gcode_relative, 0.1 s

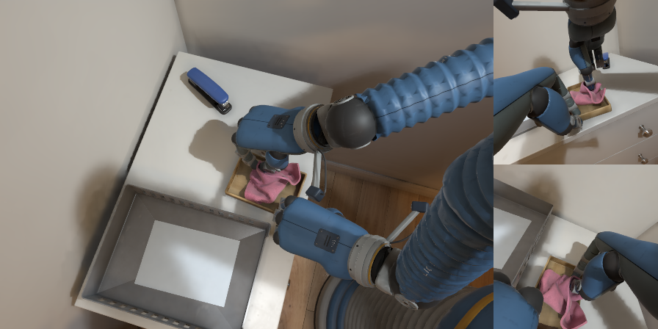R 676 264 41, -8 4 -100, 85 52 -5, 0, tips 25 63 197, 31 89 199, 11 72 102, -18 69 91. L 538 252 31, 32 -4 -95, -72 -66 -21, 0, tips 26 -62 198, 30 -88 200, 11 -72 102, -19 -69 90. Camera 469 417 817, 27 -15 -95, -49 -87 0

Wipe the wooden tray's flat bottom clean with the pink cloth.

G4 P0
